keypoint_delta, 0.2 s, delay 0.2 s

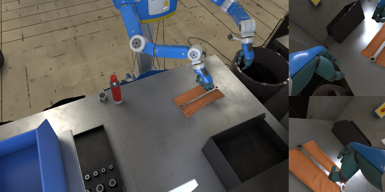R 334 894 696, 0 100 -1, 57 -1 -82, 19, tips 17 23 106, 17 70 108, 7 44 74. L 572 839 816, -1 100 -1, -31 0 95, 17, tips 15 -24 124, 15 -69 125, 7 -43 74. Base. Camera 999, 0 82 58, 100 1 0

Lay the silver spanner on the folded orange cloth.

R498454508496500504501500496t500500500i500500500m500500500 L500500500t500500500i500500500m500500500 B500500500
